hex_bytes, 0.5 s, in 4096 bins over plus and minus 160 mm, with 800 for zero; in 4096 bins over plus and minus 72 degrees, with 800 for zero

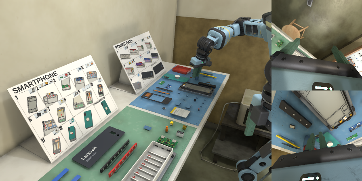R 367 533 1222, -9 98 19, -89 0 -46, 16. L 317 376 417, 0 100 0, 8 0 -100, 110. Base. Camera 1418, 0 46 89, 100 0 0

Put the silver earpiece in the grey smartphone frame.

819A287EC7867F65FEDED800800800800800800000800800800
